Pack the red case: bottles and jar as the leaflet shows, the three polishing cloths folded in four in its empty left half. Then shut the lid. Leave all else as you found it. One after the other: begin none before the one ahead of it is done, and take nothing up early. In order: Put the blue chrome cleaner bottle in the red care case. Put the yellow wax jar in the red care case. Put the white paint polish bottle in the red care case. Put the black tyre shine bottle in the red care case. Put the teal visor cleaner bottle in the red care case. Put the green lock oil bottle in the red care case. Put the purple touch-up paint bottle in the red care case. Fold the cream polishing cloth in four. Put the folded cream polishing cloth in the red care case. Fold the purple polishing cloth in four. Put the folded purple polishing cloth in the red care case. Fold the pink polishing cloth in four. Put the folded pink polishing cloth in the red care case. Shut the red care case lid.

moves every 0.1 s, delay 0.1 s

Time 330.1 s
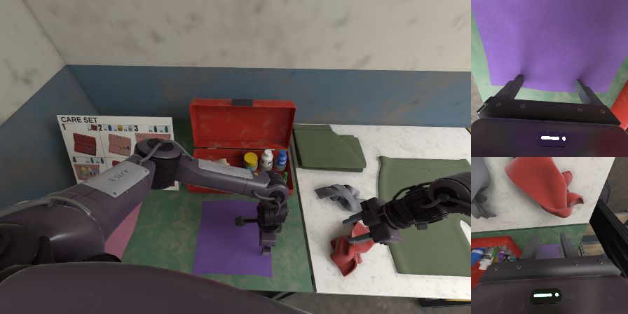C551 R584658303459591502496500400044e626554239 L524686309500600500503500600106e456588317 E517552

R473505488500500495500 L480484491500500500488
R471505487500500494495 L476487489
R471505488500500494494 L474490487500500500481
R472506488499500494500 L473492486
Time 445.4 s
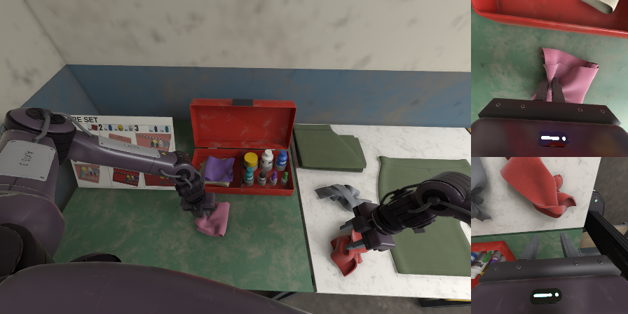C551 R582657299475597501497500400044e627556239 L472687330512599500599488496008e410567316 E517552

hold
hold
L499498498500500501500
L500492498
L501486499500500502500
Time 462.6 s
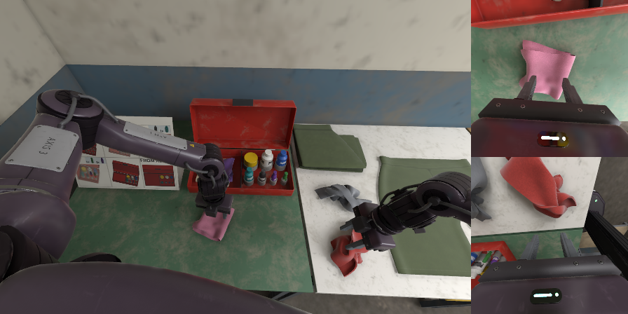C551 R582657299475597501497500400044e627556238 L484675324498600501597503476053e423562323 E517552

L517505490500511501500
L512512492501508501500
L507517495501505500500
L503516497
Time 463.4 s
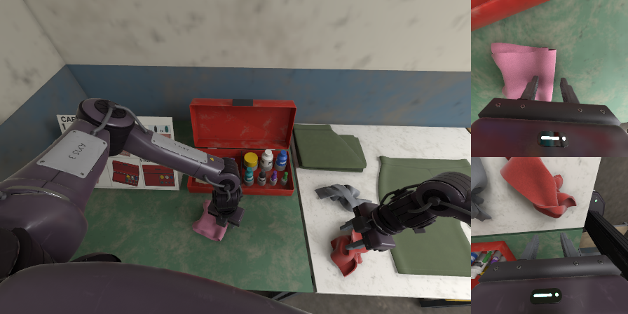C551 R582657299475597501497500400044e627556238 L491683320496600502592504461044e435569324 E517552

hold
L498502500
L497505501
L496506501
L497506500
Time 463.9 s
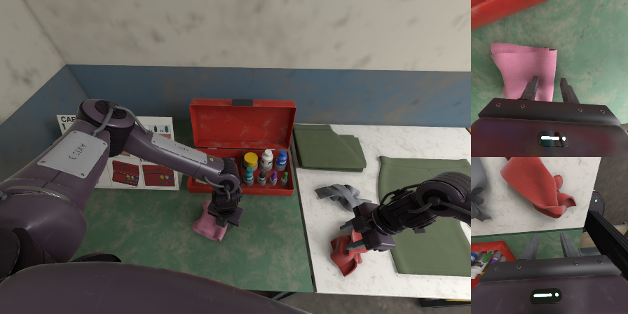C551 R582657299475597501497500400044e627556238 L491685321496600502592505461044e435569324 E517552

L498505499
L499503499
L499502499
L499502499
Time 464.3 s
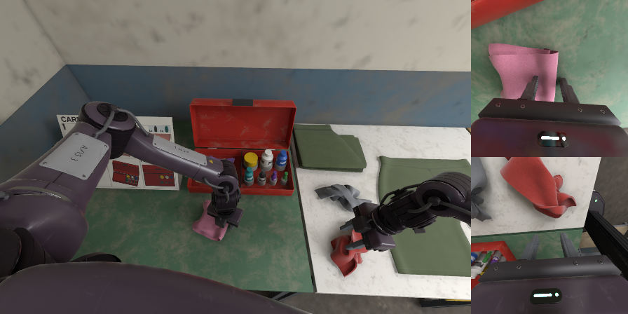C551 R582657299475597501497500400044e627556238 L490687321496600502592505461044e435570324 E517552

L499502499
hold
hold
L499501499500500500495
hold
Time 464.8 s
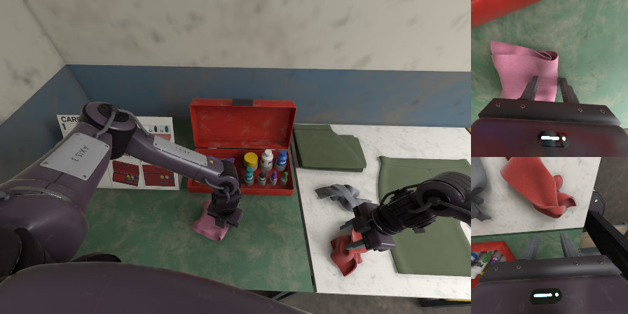C551 R582657299475597501497500400044e627556238 L490687321496600502592505461044e435570324 E517552

L499501500500500500489
L498501500
L497501500500500500492
L496501500
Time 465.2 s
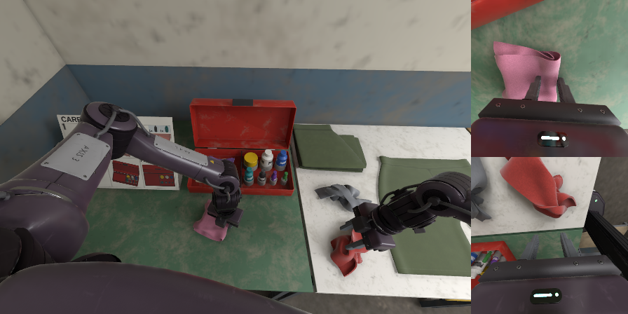C551 R582657299475597501497500400044e627556238 L490687321495600502592505461034e435570324 E517552

L496502500500500500495
L495502500
L495502500500500500494
L494502501
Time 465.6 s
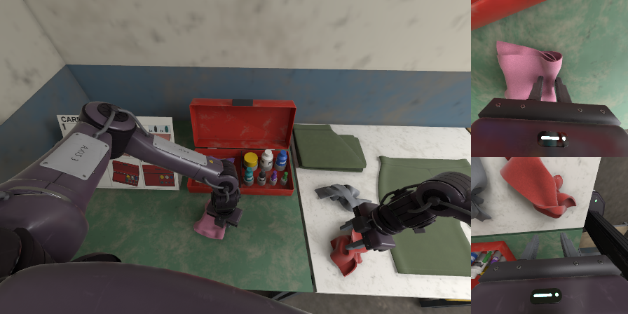C551 R582657299475597501497500400044e627556238 L489687322495600503592506461025e435570324 E517552

L495502501500500501494
L495502501e503498501
L494502501500500501494
L494502501
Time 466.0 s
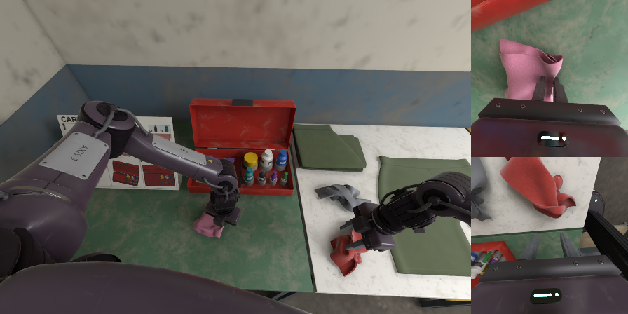C551 R582657299475597501497500400044e627556239 L488687322494600503592507461016e435570324 E517552

L494503500501500500495
L494502500
L493503500500500501500
hold
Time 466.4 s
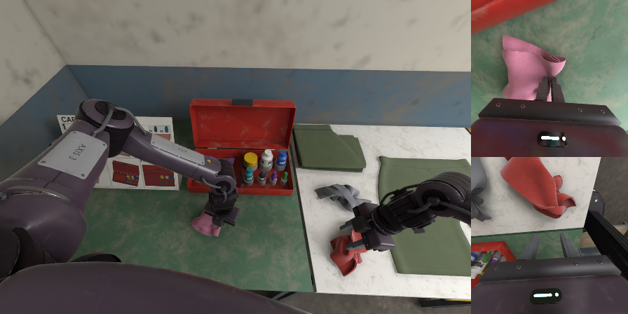C551 R582657299475597501497500400044e627556239 L487687323494600504592507461007e434569324 E517552

L496503500
L496503500
hold
hold
hold
hold
L496503500
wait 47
L495496500
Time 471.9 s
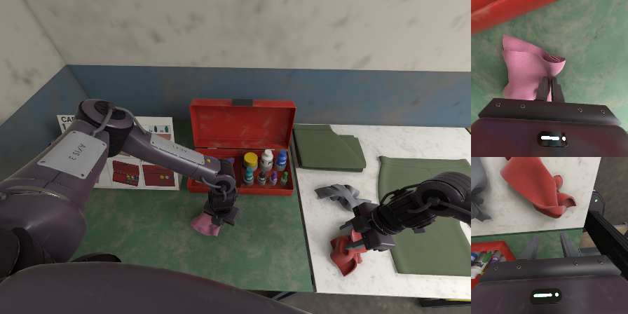C551 R582657299475597501497500400044e627556239 L486687323493600503592508461007e434569324 E517552

L494489501499499499500
L494483501
L495478501499500498495
L495475501499500497500
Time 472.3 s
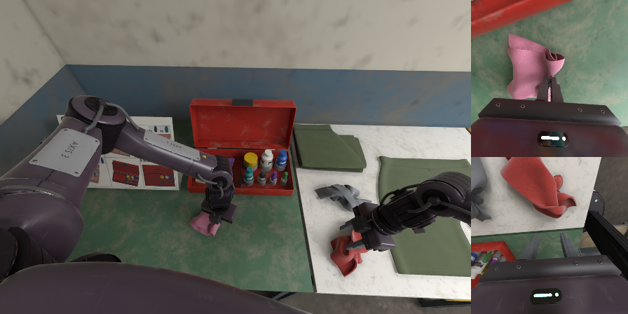C551 R582657299475597501497500400044e627556238 L485682323494600503592506461004e431566324 E517552

L494476501499499498500
L493477502499498499500
L493477503499497499500
L494477503499497498500
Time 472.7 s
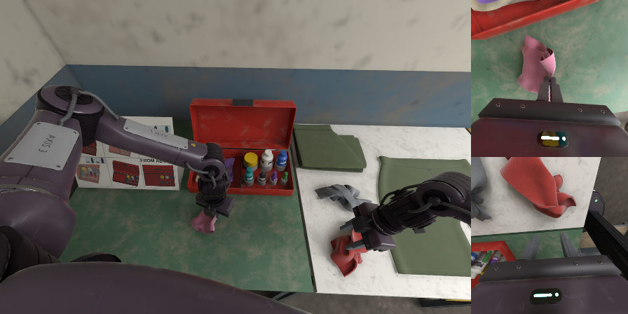C551 R582657299475597501497500400044e627556238 L482672324497600501593503463003e423560323 E517552

L494478502499497498500
L494480502499493499500e493487498
L496483502500488500500e495490499
L497485502500486500500
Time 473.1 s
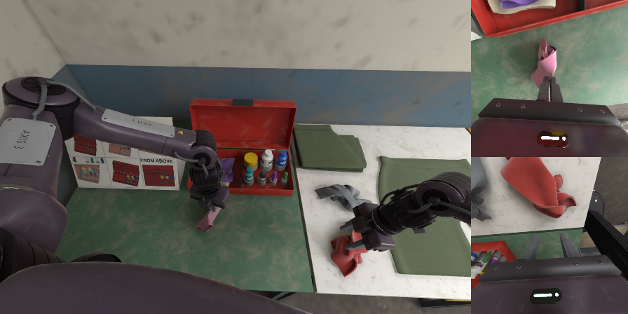C551 R582657299475597501497500400044e627556238 L480662326500600500595500469003e417554321 E517552

L497487502500486500500
L497489501500488500500
L497492500500491500500
hold
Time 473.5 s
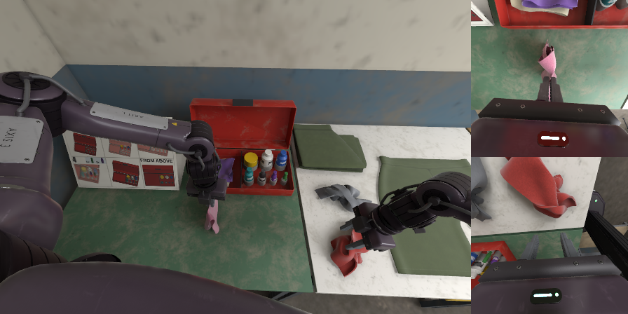C551 R582657299475597501497500400044e627556238 L479656327500600500599500489003e414552320 E517552

hold
L500500499500499500500
hold
hold
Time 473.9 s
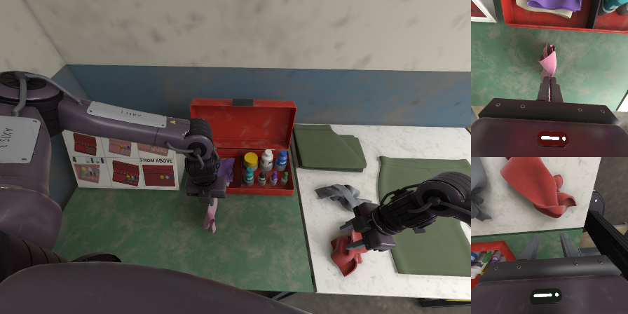C551 R582657299475597501497500400044e627556238 L479655327500600500600500493003e414552320 E517552

hold
hold
hold
hold
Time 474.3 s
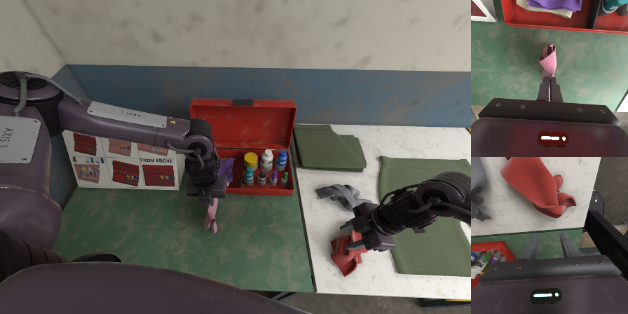C551 R582657299475597501497500400044e627556238 L479656327500600500600500493003e414552320 E517552

hold
hold
hold
hold
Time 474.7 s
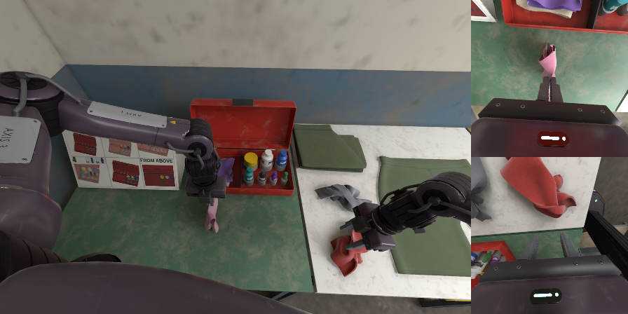C551 R582657299475597501497500400044e627556238 L479656327500600500600500493003e414552320 E517552

hold
hold
hold
hold
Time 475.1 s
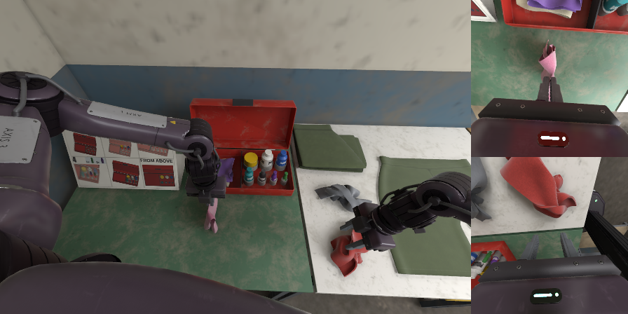C551 R582657299475597501497500400044e627556238 L479656327500600500600500493003e414552320 E517552

hold
L499499500500497500500
L499498501500493500500
L500497502500488500500
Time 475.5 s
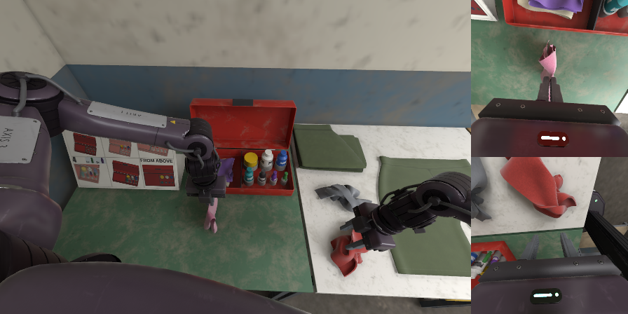C551 R582657299475597501497500400044e627556238 L479655327500600500600500497003e414552320 E517552

L501497503500485500500
L500497503501484500500
L500497503501484500500
L500497503500484500500
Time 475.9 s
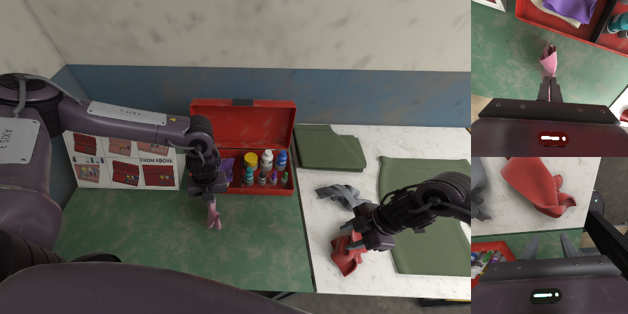C551 R582657299475597501497500400044e627556238 L479654328500600500598500519003e413553320 E517552

L500497504500484500500
L500497503500484500500
L500497503500484500500
L500496503500484500500
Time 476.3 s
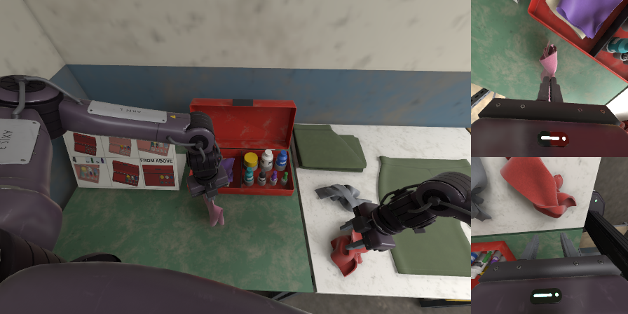C551 R582657299475597501497500400044e627556238 L480653330500600500591500542003e413554320 E517552

L500497503500484500500e505499502
L500498504500484500500
L501498504500485500500
L501499504500485500500
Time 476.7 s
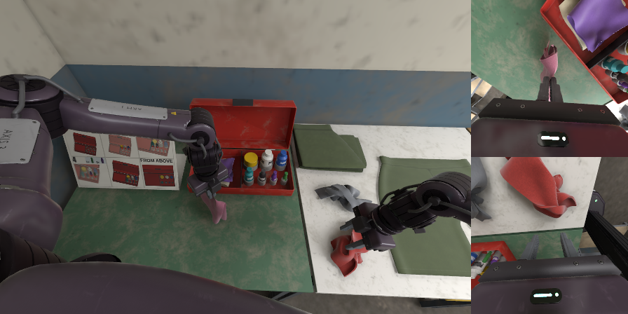C551 R582657299475597501497500400044e627556238 L480652332500600500578500563003e414553320 E517552

L500500505501484500500
L500501505501484500500
L500501505500484500500
L500501505500484500500
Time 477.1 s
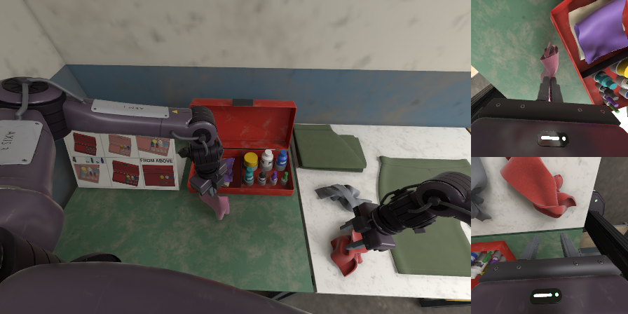C551 R582657299475597501497500400044e627556238 L480653335500600500560500580003e414555320 E517552

L500501505500484500500
L500501505500484500500
L500501505500484500500
L500501505500484500500
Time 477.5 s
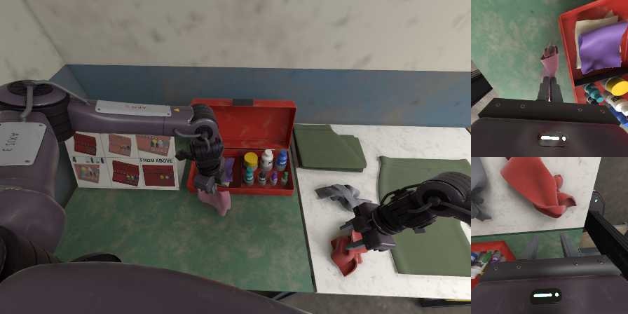C551 R582657299475597501497500400044e627556238 L481653338499600500539501592003e415556320 E517552

L500501505500484500500e504500502
L500501505500484500500
L500501505501485500500
L500501504501488500500
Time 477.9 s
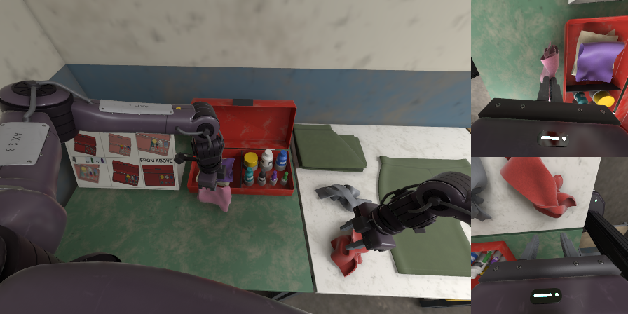C551 R582657299475597501497500400044e627556238 L481654340499600499515501599003e416557321 E517552

L500500502500491500500
L500500500500495500500
hold
hold
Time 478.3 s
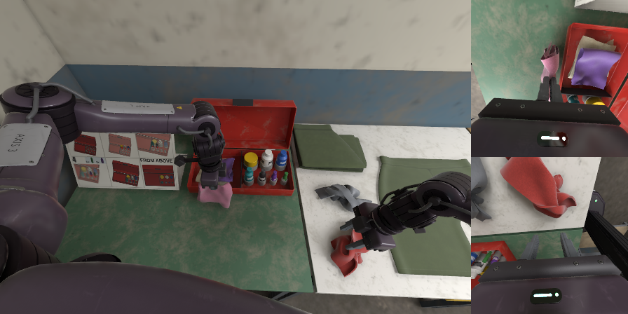C551 R582657299475597501497500400044e627556238 L481654341499600500504500600003e416558321 E517552

hold
L499499500
hold
hold
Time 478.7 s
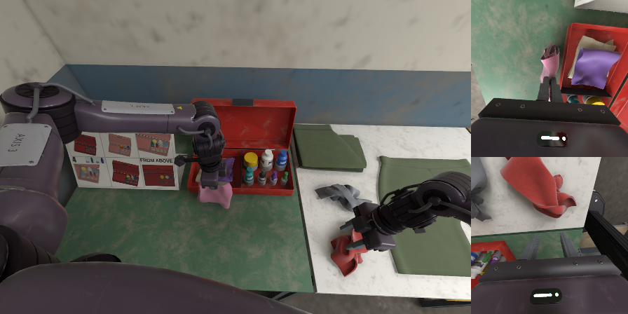C551 R582657299475597501497500400044e627556238 L481654341499600500504500600003e416558321 E517552

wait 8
L499499503
L499499507
L500499513
L500499517500500499500
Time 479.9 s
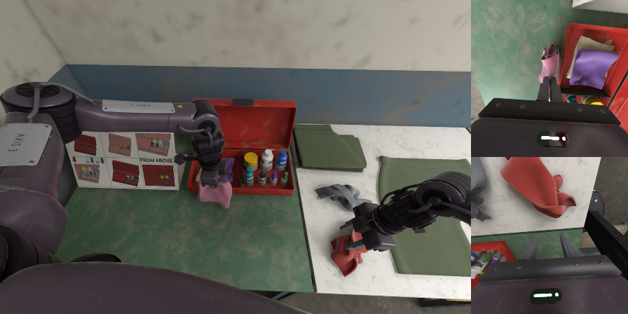C551 R582657299475597501497500400044e627556238 L481654343499600500504500600003e417557321 E517552

L500499518
L500499518
L500499518
L499500518
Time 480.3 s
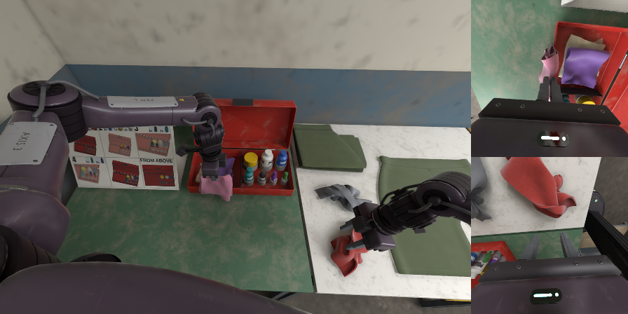C551 R582657299475597501497500400044e627556238 L481654350500600499504501600003e419557322 E517552

L499500518
L500501517
L500503517
L499505516
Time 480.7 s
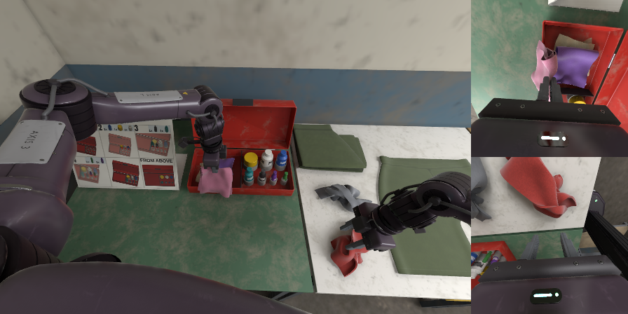C551 R582657299475597501497500400044e627556238 L481655360500600499504501600003e423558323 E517552

L499505516e513500503
L499506516e516501504
L499507517e516503503
L500509515
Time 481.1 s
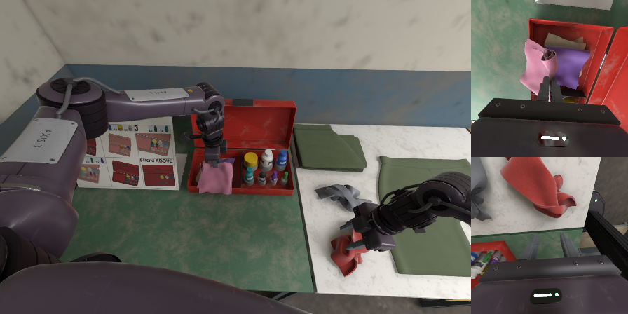C551 R582657299475597501497500400044e627556238 L481657367500600500504500600003e428558325 E517552

L500508515
L499507515
L499506512
L499504508
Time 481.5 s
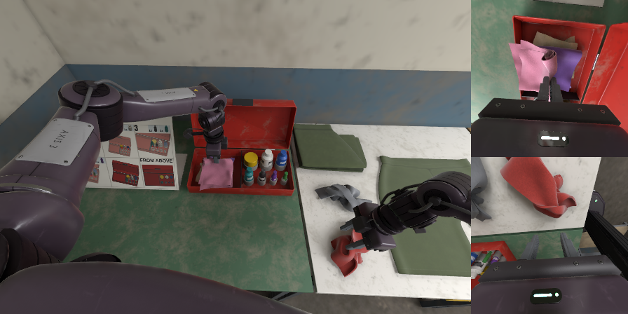C551 R582657299475597501497500400044e627556238 L481661375500600499504501600003e435560326 E517552

L499502504501500500500
L499500500
hold
hold
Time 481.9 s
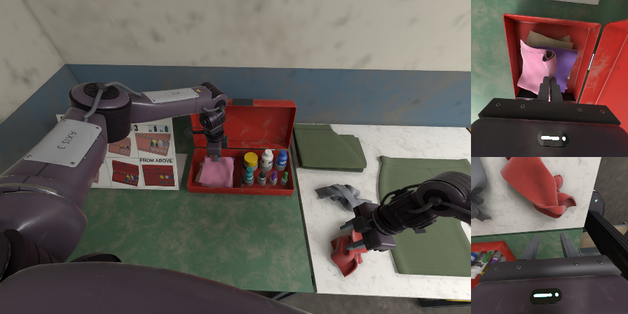C551 R582657299475597501497500400044e627556238 L481663377500600500504500600003e437561326 E517552

hold
hold
L499501501
L499503503
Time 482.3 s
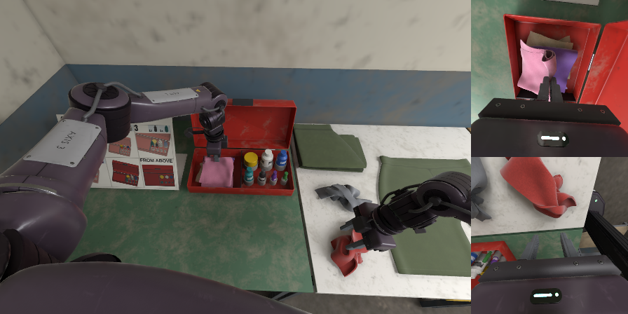C551 R582657299475597501497500400044e627556238 L481662377500600500504500600003e437561326 E517552

L499505505500499500500
L500505507
L499506508
L499507508
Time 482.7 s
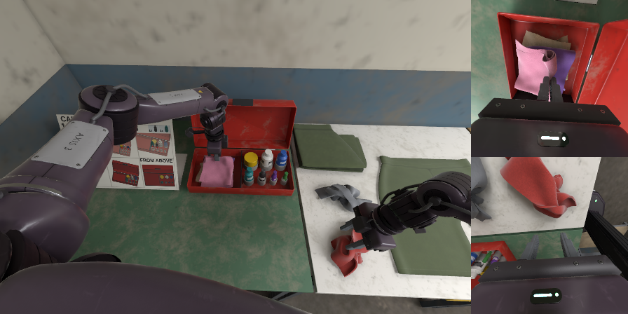C551 R582657299475597501497500400044e627556238 L481665380500600500503500600003e441563326 E517552

L499507508
L499506508
L499507508
L499507507
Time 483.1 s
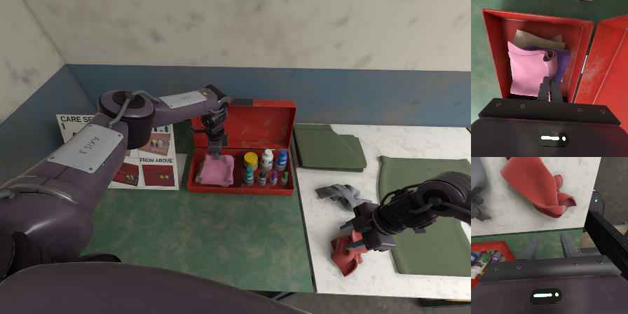C551 R582657299475597501497500400044e627556238 L481668384500600500503500600003e448566326 E517552

L499505505
L499502503
L498500500
L498499498
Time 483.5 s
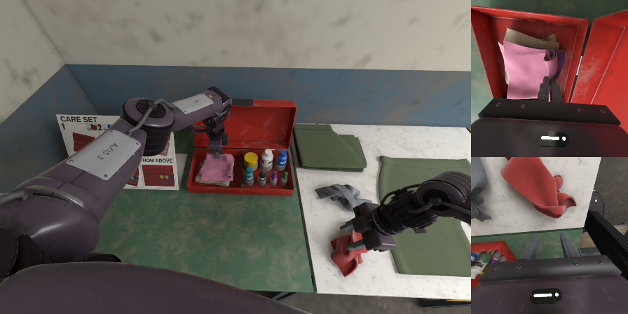C551 R581657299475597501497500400044e627556238 L481671388500600500503500600003e456569324 E517552

hold
hold
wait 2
L498499497500500500514
L498499498500500500521
